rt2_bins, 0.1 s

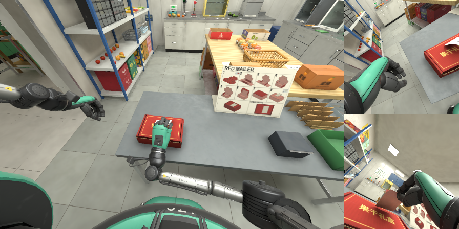R 441 96 157, 93 -4 -37, 37 -1 93, 0, tips 15 38 123, 21 47 125, 4 50 125, -12 47 121, -27 49 109. L 410 371 202, -2 -17 -98, -100 0 2, 8, tips 15 -35 125, 21 -58 125, 4 -58 125, -13 -59 122, -27 -61 110. Base. Head 6 44. Camera 106 9 588, 67 8 -74, 11 -99 -1

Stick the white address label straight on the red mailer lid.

0 128 128 128 128 128 128 255 128 128 128 128 128 128 128 128 128 128 128 128 128 128 128 128 128 128 128 128 128 234 128 128 128 128 128 128 128 128 128 128 128 128 128 128 128 128 128 128 128 128
